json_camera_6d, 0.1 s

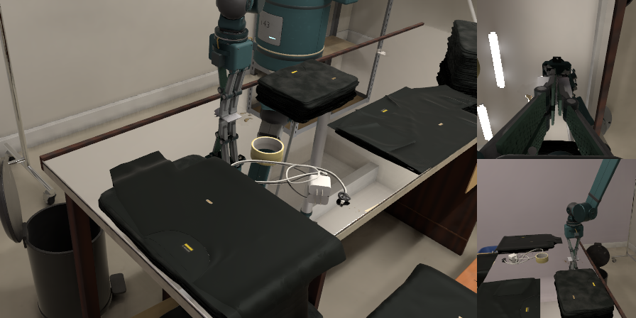R -34 -148 1476, -7 83 55, -68 -44 58, 2. Camera 1471, 7 -83 -55
{"arm": {"position": [-0.034, -0.148, 1.476], "rotation": [-0.725, 0.339, -0.599, -0.685, -0.443, 0.578], "gripper": 0.002}}

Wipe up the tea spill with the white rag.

{"arm": {"position": [-0.041, -0.147, 1.479], "rotation": [-0.725, 0.339, -0.599, -0.685, -0.447, 0.575], "gripper": 0.000}}
